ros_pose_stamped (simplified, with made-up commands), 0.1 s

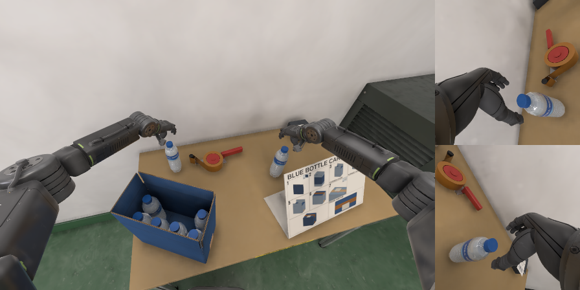R 667 -291 243, 17 -17 -97, 86 50 7, 68, tips 12 -1 104, 17 79 105, 3 80 105, -10 80 103, -23 80 90. L 686 237 243, 16 17 -97, -87 50 -6, 68, tips 12 1 104, 18 -79 106, 4 -80 105, -11 -80 102, -23 -80 90. Base. Head 1 47. Camera 135 2 794, 68 2 -73, 2 -100 0
right_pose: {position: {x: 0.6674, y: -0.2909, z: 0.2431}, orientation: {x: 0.499, y: 0.858, z: -0.029, w: 0.116}}
right_gripper: {position: 0.0683}
right_thumb: {thumb_x: 0.0123, thumb_y: -0.0013, thumb_z: 0.1044}
right_index: {index_x: 0.0173, index_y: 0.0794, index_z: 0.1055}
right_middle: {middle_x: 0.0034, middle_y: 0.0797, middle_z: 0.1055}
right_ring: {ring_x: -0.0104, ring_y: 0.0802, ring_z: 0.1025}
right_little: {little_x: -0.0227, little_y: 0.0799, little_z: 0.0898}
left_pose: {position: {x: 0.6860, y: 0.2368, z: 0.2433}, orientation: {x: -0.501, y: 0.857, z: 0.033, w: 0.115}}
left_gripper: {position: 0.0678}
left_thumb: {thumb_x: 0.0123, thumb_y: 0.0011, thumb_z: 0.1043}
left_index: {index_x: 0.0180, index_y: -0.0790, index_z: 0.1057}
left_middle: {middle_x: 0.0035, middle_y: -0.0796, middle_z: 0.1054}
left_ring: {ring_x: -0.0106, ring_y: -0.0803, ring_z: 0.1020}
left_little: {little_x: -0.0232, little_y: -0.0804, little_z: 0.0897}
base: {forward: 0.0000, left: 0.0000, turn_left: 0.000}
head: {pan: 0.023, tilt: 0.819}

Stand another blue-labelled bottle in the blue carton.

right_pose: {position: {x: 0.6669, y: -0.2913, z: 0.2331}, orientation: {x: 0.499, y: 0.859, z: -0.029, w: 0.115}}
right_gripper: {position: 0.0605}
right_thumb: {thumb_x: 0.0123, thumb_y: 0.0047, thumb_z: 0.1044}
right_index: {index_x: 0.0173, index_y: 0.0744, index_z: 0.1055}
right_middle: {middle_x: 0.0034, middle_y: 0.0747, middle_z: 0.1055}
right_ring: {ring_x: -0.0104, ring_y: 0.0752, ring_z: 0.1025}
right_little: {little_x: -0.0227, little_y: 0.0749, little_z: 0.0918}
left_pose: {position: {x: 0.6856, y: 0.2377, z: 0.2344}, orientation: {x: -0.501, y: 0.857, z: 0.034, w: 0.115}}
left_gripper: {position: 0.0604}
left_thumb: {thumb_x: 0.0123, thumb_y: -0.0049, thumb_z: 0.1044}
left_index: {index_x: 0.0180, index_y: -0.0750, index_z: 0.1057}
left_middle: {middle_x: 0.0035, middle_y: -0.0746, middle_z: 0.1054}
left_ring: {ring_x: -0.0106, ring_y: -0.0743, ring_z: 0.1020}
left_little: {little_x: -0.0232, little_y: -0.0754, little_z: 0.0917}
head: {pan: 0.020, tilt: 0.819}
